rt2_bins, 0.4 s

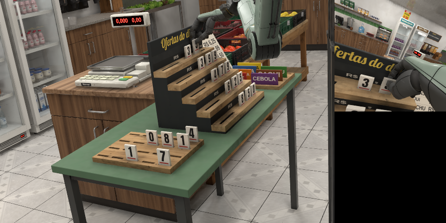R 431 -495 1060, 40 12 -91, 82 -49 30, 0, tips 24 65 141, 28 87 150, 7 40 110, -13 46 71. Base. Camera 19 1319 1391, 30 -90 -32, -95 -27 -13

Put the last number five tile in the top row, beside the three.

0 130 128 124 128 128 128 255 128 128 128 128 128 128 128 128 128 128 128 128 128 128 128
